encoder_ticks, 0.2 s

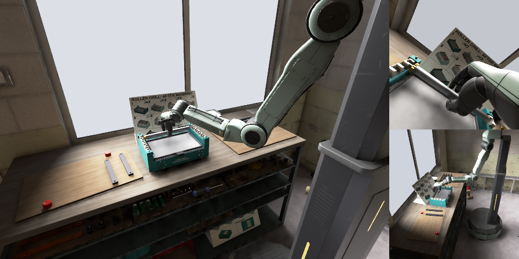R joints -38 17 84 -33 -59 40, 654 328 116, 28 -1 -96, 96 6 27, 31, tips 19 31 149, 31 81 150, 8 81 150, -13 49 78. Torso joints 697. Base. Camera -350 574 633, 83 -34 -44, -38 -92 -1
1621,2241,3007,1675,1381,2505,31,19,31,149,31,81,150,8,81,150,-13,49,78,697,0,0,2048

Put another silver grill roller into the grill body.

1621,2241,3007,1675,1381,2505,31,19,31,149,31,80,150,8,80,150,-14,48,79,697,0,0,2048
